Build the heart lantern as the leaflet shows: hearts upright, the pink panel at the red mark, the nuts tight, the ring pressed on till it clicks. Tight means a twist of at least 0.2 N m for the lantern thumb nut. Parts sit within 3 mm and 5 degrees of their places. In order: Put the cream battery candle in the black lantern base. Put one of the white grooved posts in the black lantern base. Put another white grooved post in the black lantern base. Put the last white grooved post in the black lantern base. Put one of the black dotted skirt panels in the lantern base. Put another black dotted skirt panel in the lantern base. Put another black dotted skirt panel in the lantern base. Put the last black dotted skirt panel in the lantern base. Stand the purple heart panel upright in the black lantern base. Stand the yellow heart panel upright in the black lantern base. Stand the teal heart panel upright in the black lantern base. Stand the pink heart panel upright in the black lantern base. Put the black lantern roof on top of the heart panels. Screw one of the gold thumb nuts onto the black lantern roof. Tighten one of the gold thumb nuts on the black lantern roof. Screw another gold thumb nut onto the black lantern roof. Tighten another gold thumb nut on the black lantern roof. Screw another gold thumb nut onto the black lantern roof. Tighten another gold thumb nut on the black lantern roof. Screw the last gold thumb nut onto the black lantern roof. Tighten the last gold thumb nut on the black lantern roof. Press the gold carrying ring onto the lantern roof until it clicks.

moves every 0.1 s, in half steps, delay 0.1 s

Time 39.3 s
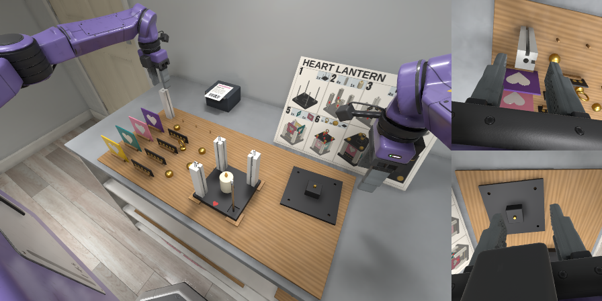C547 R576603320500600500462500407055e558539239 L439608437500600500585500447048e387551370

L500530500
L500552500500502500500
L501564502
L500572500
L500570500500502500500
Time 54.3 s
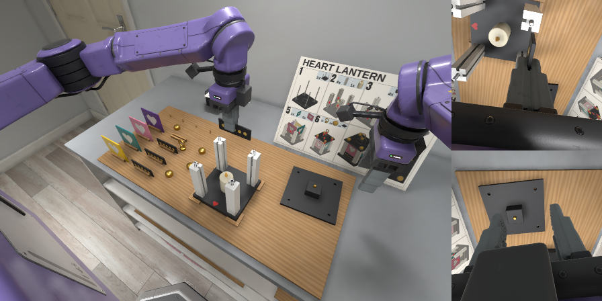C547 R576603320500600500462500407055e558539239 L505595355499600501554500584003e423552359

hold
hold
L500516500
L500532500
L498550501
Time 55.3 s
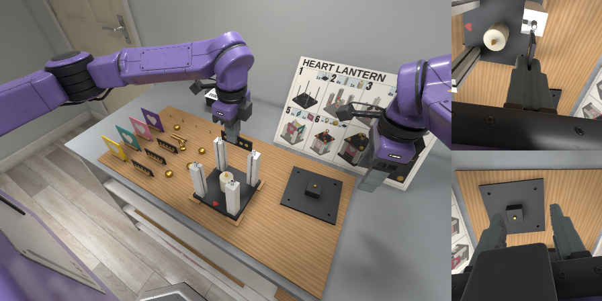C547 R576603320500600500462500407055e558539239 L505606355500600500554500584003e422559360

L500512500
hold
hold
hold
L498520501
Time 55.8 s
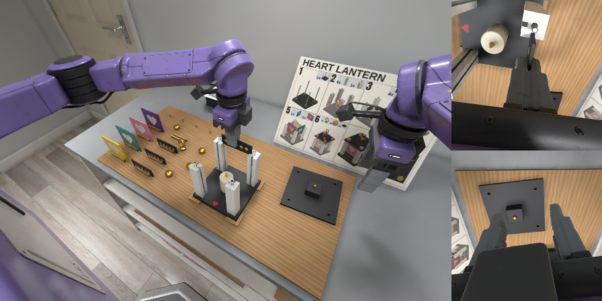C547 R576603320500600500462500407055e558539239 L505608355500600500554500584003e422560360

L500544500
L500574500
L500592500
L498604501
L498602501
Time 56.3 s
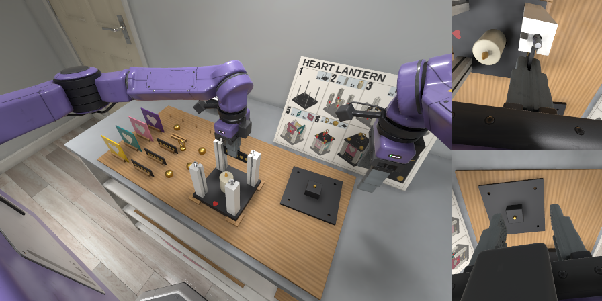C547 R576603320500600500462500407055e558539239 L505623355500600500554500584003e421568359

L500586500
L499564498
L500544500
L499530498
L500518500
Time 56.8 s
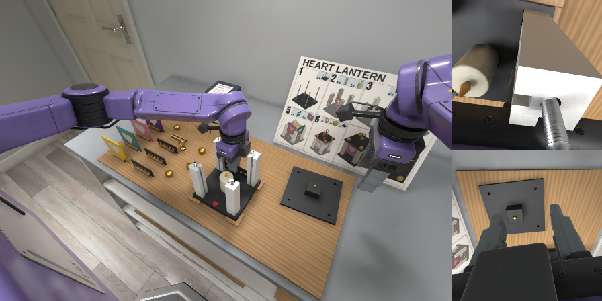C547 R576603320500600500462500407055e558539239 L505636355500600500554500584003e421574357

hold
hold
hold
hold
L500500500
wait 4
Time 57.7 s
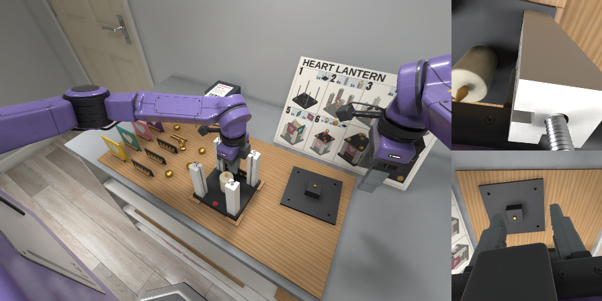C547 R576603320500600500462500407055e558539239 L505637355500600500554500584003e421575356

hold
hold
hold
L500500500500500500517
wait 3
L500496500
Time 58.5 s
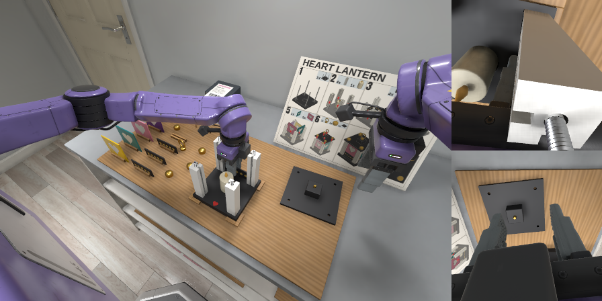C547 R576603320500600500462500407055e558539239 L505637355500600500554500584020e421575356

L500480500
L498456501
L498424501
L496400501
L496382501
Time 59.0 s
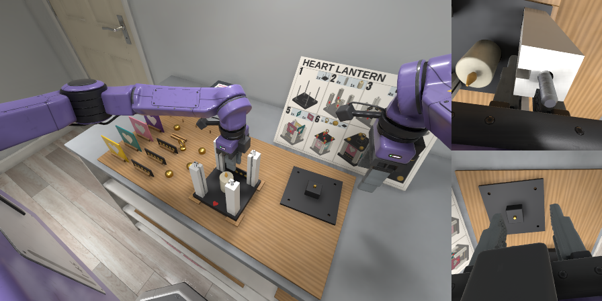C547 R576603320500600500462500407055e558539239 L505627355500600500554499584020e421570358

L491374505500500500504
L481376511
L465392521
L433430538
L407470554
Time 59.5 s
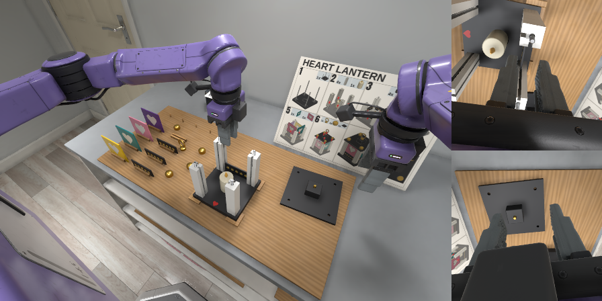C547 R576603320500600500462500407055e558539239 L500603358501600501554499584024e416557363

L389510564
L388536565
L391554564
L394562560
L396566560
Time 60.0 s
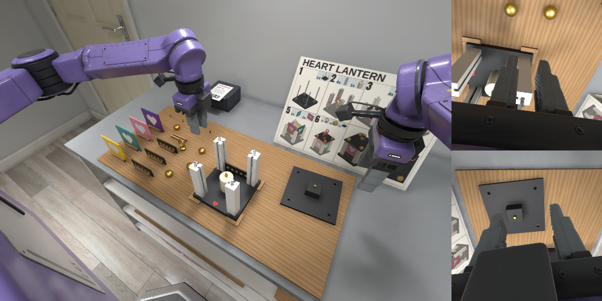C547 R576603320500600500462500407055e558539239 L477609371501600500554499584024e392560370

L396566560
L396568560
L396566560
L397568557
L403566555e418522481
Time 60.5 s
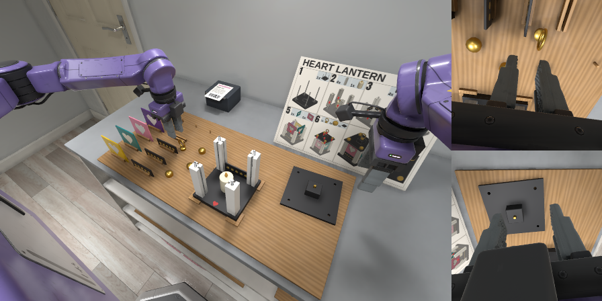C547 R576603320500600500462500407055e558539239 L457622382501600500554499584024e375564369

L422560544
L445546531
L471528515
L488512507
hold
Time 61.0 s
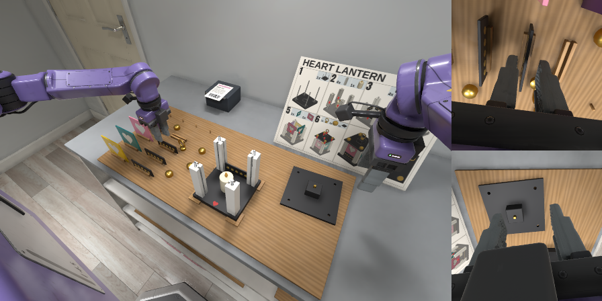C547 R576603320500600500462500407055e558539239 L443632390501600500554500584024e363568366

hold
hold
L500510500
L502522499
L502538499
L502546499
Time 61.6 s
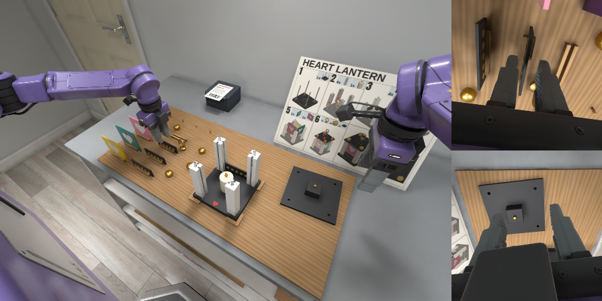C547 R576603320500600500462500407055e558539239 L443635390500600500554499584024e363569366

L500544500
L500532500
L500518500500498500500
hold
hold
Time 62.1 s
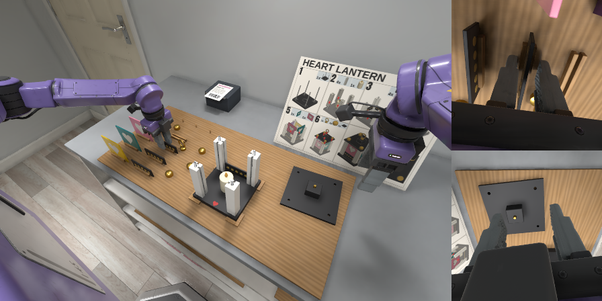C547 R576603320500600500462500407055e558539239 L443642390500600500553500585024e364572365

L500500500500500500476
hold
hold
hold
hold
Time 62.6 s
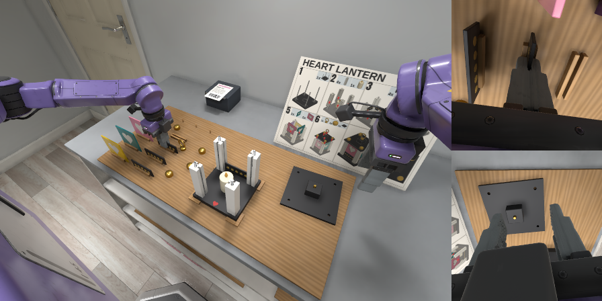C547 R576603320500600500462500407055e558539239 L443642390500600500554500584003e364572365

hold
L500478500
L505454496500504500500
L520424484500514500500
L541410468500526500500
L564408449500542500500
L581414436501552502500
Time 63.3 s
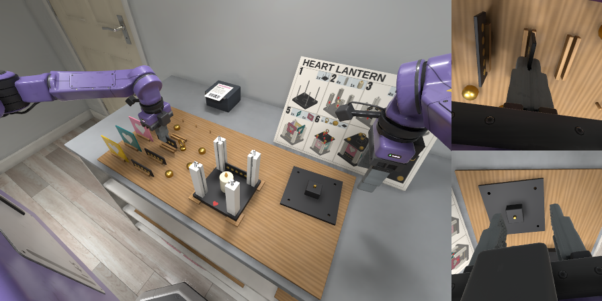C547 R576603320500600500462500407055e558539239 L447630387500600500561500579003e367566367

L591420430501558502500e576472517
L593424427500560500500
L594424427498560501500
L592424426498562501500
L594424425500562500500
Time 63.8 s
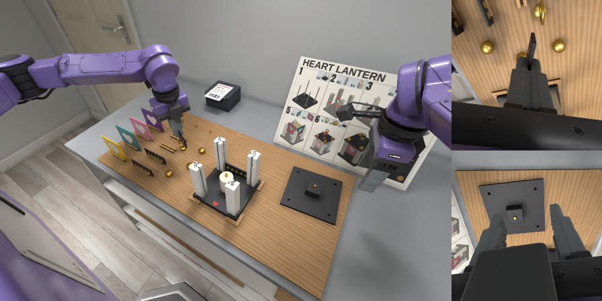C547 R576603320500600500462500407055e558539239 L467612372500600500589500546003e385559370

L594424425499562498500
L598430423499562498500
L598438423500564500500
L602456419500566500500
L605474416499570498500
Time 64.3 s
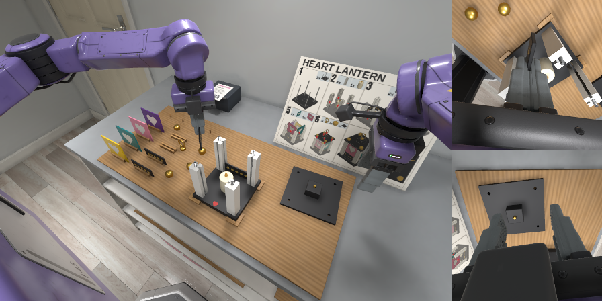C547 R576603320500600500462500407055e558539239 L487597356499600500600501501003e407548366

L610488412499572498500
L607496416499570498500
L591500428499558498500
L570500446499544498500
L540500470499526498500
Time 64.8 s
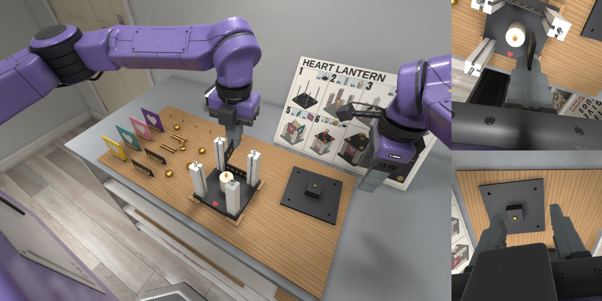C547 R576603320500600500462500407055e558539239 L509595339499600500588501453003e429545354

L517500487
hold
hold
hold
L500516500
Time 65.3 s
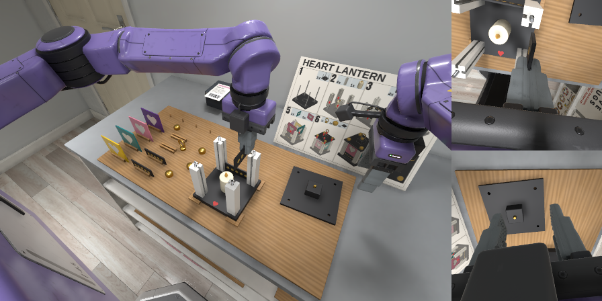C547 R576603320500600500462500407055e558539239 L513595336500600500584500446003e431545352

L500532500
L498548501499500498500
L496550501
L496546501
L498534501
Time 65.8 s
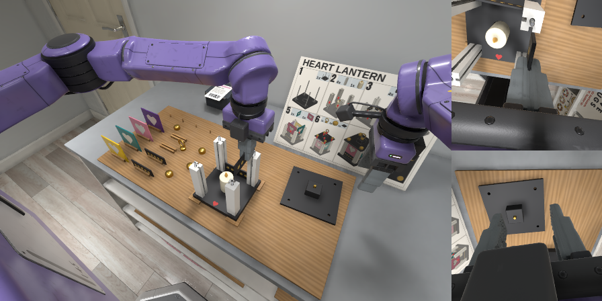C547 R576603320500600500462500407055e558539239 L513602336500600500584500446003e431548353

L500526500
L500518500
L500512500
hold
hold
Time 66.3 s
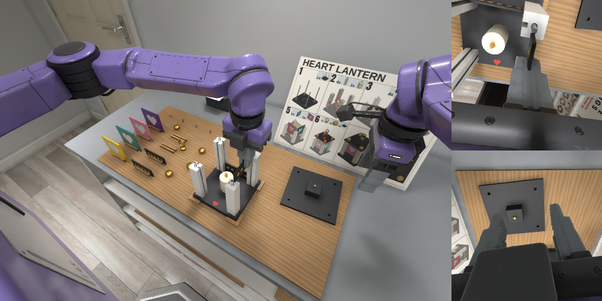C547 R576603320500600500462500407055e558539239 L513608336500600500584500446003e430552354

L499500498
hold
L499504498
L500520500
L500544500
L500572500
L500590500
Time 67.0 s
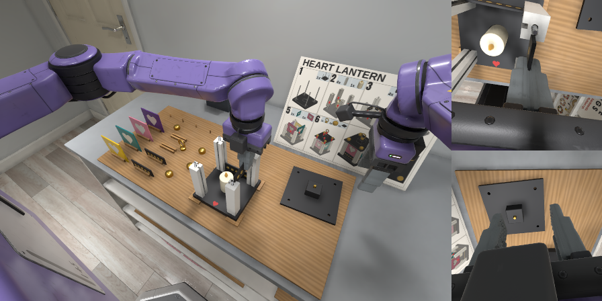C547 R576603320500600500462500407055e558539239 L513611336500600500584500446003e430553354

L500602500502500499500e502564493
L500602500
L498586501
L500566500
L500544500
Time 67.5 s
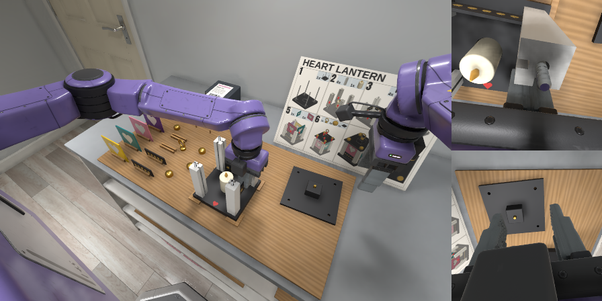C547 R576603320500600500462500407055e558539239 L513632336500600500584500446003e431567352

L500530500
L500516500
hold
hold
hold
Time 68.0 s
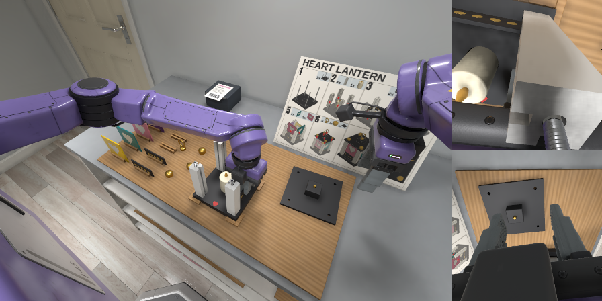C547 R576603320500600500462500407055e558539239 L513637336500600500584500446003e431569351

L500500500500500500517
hold
hold
hold
L498488501
L498468501
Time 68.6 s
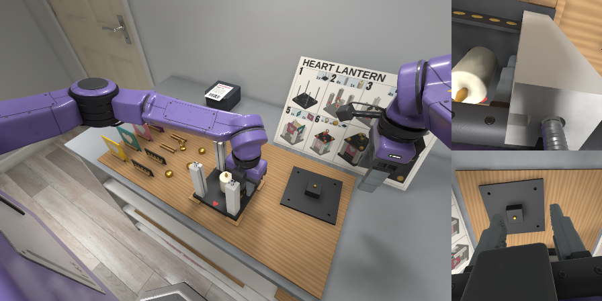C547 R576603320500600500462500407055e558539239 L513637336500600500584500446020e431569351

L498436501
L494408502500498500500
L473402514500486500504
L440422533498464501500
L407454549498446501500
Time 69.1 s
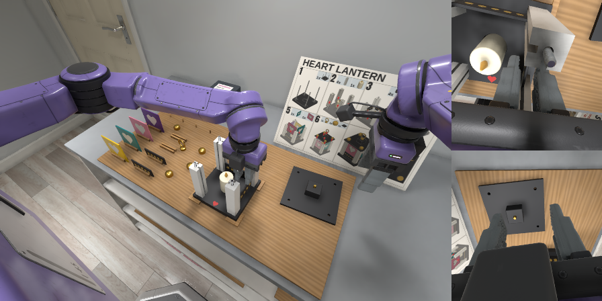C547 R576603320500600500462500407055e558539239 L509621338501600501588500452024e427560356

L384480562498434501500
L376498567499430503500
L376512567499428503500
L377524565499428503500
L377530565499428503500
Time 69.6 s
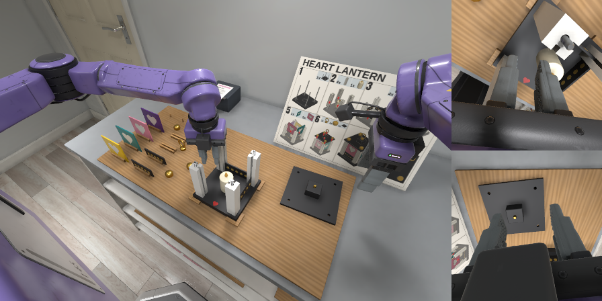C547 R576603320500600500462500407055e558539239 L487619350501600500600499495024e407561366

L375532565501428502500
L376534567501428502500e374526504
L375536565499428503500
L377534565499428503500
L377534565498428501500
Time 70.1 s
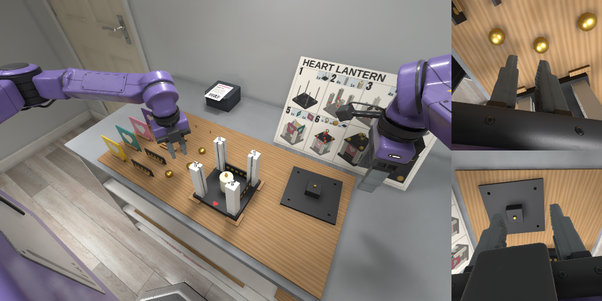C547 R576603320500600500462500407055e558539239 L458626365501600500586499551024e374567368

L379532564500430500500
L390530560500436500500
L411524548501448502500
L441516530501466502500
L469508516501482502500
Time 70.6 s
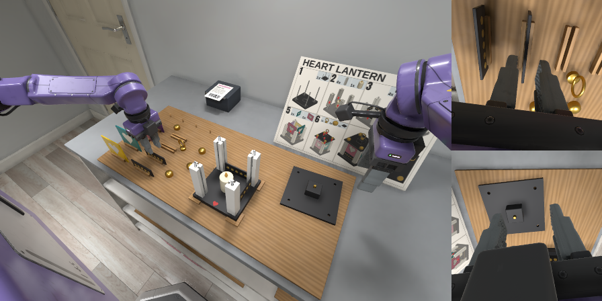C547 R576603320500600500462500407055e558539239 L436632376501600500556499583024e354567362

hold
hold
hold
hold
L500522500
L500542500
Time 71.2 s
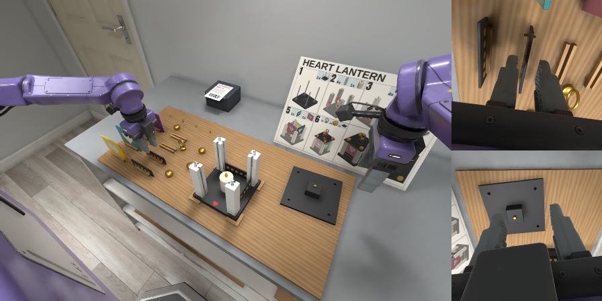C547 R576603320500600500462500407055e558539239 L435633377500600500553500584024e353567362

L500554500
L503548501
L502530499
L500516500
hold
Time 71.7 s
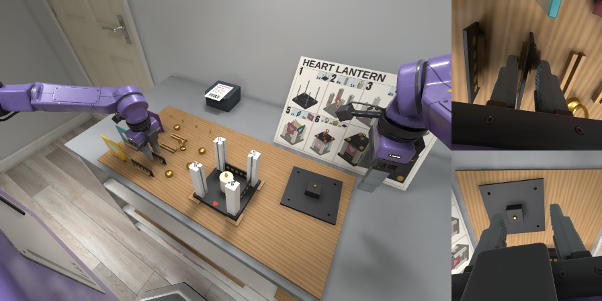C547 R576603320500600500462500407055e558539239 L435642377500600500554500584024e354570362

L500500500500500500476
L500500500
hold
hold
hold
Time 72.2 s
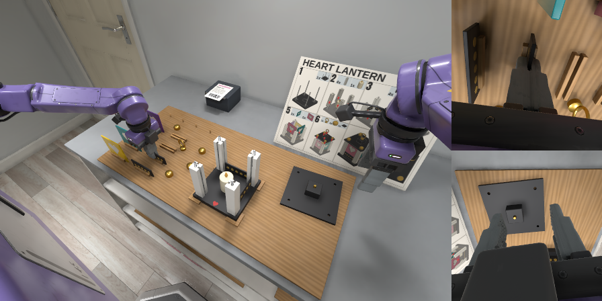C547 R576603320500600500462500407055e558539239 L435642377500600500554500584003e354570362

hold
L502478499500502500500
L506454498500504500500e498492501
L522424490500518500500
L544408480502536499500
L570404465500558500500
L590410456501574502500
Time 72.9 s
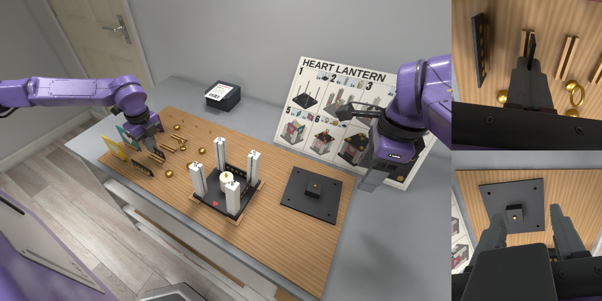C547 R576603320500600500462500407055e558539239 L438632376500600500561499579003e355567363

L602416452501582502500
L605418449500586500500
L605418449500586500500
L603418449500586500500
L603420449500586500500
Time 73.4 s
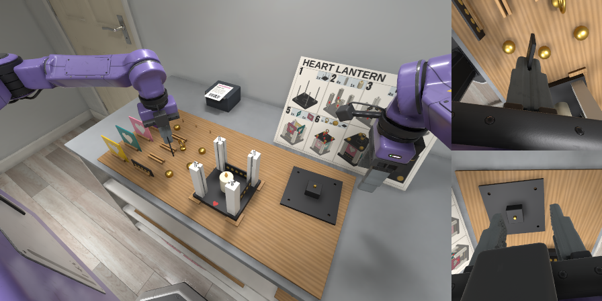C547 R576603320500600500462500407055e558539239 L461611365500600501597500526003e380557370

L603422449500586500500
L605432449499586498500
L603444449499584498500
L588466457499572498500
L567482467500556500500
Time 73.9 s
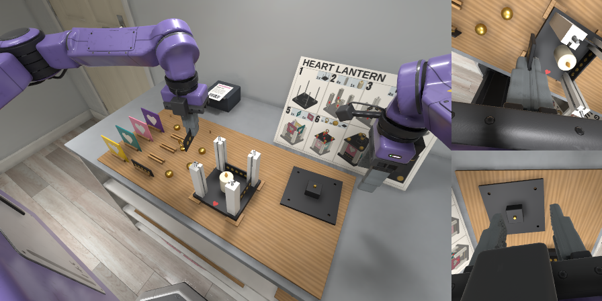C547 R576603320500600500462500407055e558539239 L483596354500600501593501463003e403546367

L538494482500532500500
hold
L502500499499504498500
hold
hold
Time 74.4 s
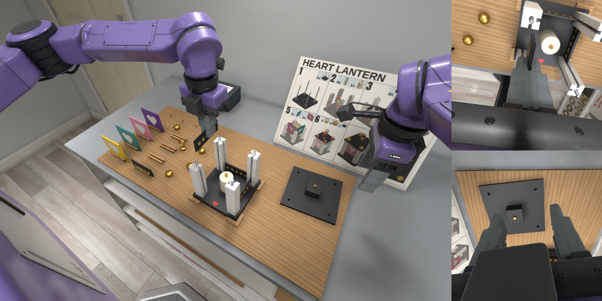C547 R576603320500600500462500407055e558539239 L490595351500600501584500446003e408545366

L500516500e501518502
L500534500
L498550501
L496552501499500498500
L496546501
